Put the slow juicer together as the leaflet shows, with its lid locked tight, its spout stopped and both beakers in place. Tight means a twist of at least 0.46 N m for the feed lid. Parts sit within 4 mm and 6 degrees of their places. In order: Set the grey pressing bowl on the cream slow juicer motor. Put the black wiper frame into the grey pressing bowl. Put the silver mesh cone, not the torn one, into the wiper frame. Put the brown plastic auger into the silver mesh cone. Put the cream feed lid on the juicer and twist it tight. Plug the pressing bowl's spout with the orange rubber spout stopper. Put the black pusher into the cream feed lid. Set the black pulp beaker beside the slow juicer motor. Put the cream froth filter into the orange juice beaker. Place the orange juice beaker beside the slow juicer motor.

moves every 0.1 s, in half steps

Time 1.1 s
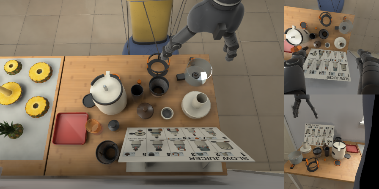C570 R537611318500600500600500505152t500408677i515590678m485590678e435521359

R501498502
B495498497
B483494491
B468489485
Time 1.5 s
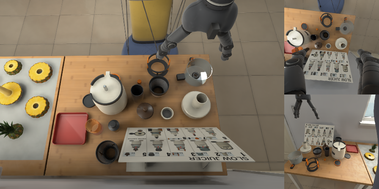C570 R534612320500600501600500504152t500408677i515590678m485590678e432521362

B460486481
B461486481
B471490485
hold
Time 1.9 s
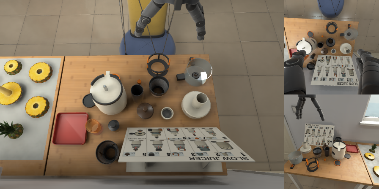C570 R518609337501600499600499499152t500408677i515590678m485590678e420521381

hold
hold
R501496504
hold
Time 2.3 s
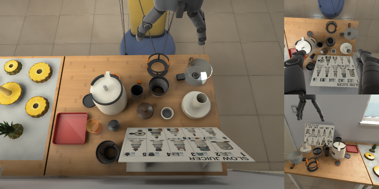C570 R519611335500600500600500499152t500408677i515590678m485590678e420521382

hold
hold
hold
hold
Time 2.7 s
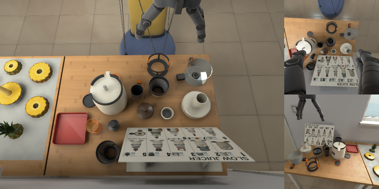C570 R518611335500600500600500499152t500408677i515590678m485590678e420521382

hold
R503498505
R510508509e508494502
R523524513500502500500t500501500i500499500m500499500e518482509
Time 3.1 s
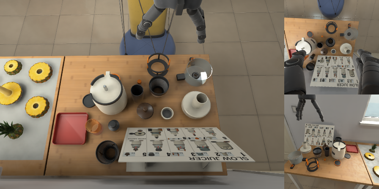C570 R520612336500600500600500499152t500408677i515590678m485590678e420520382

R543548518e537472515
R558568522500502500500e553474511
R563578526e552500492
R563580528499502498500e544528471
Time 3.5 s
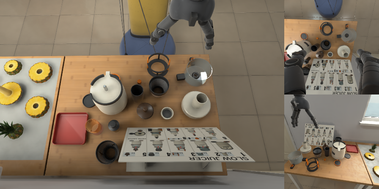C570 R531627340499600501600501497152t500409677i515589678m485589678e431516384

R560584529499504498500t500504502i500497501m500497501e540546459
R559582527t500501500i500501500m500501500
R561580525501502498500t500505502i500496501m500496501
R561578525500502500500t500500499i500499499m500499499
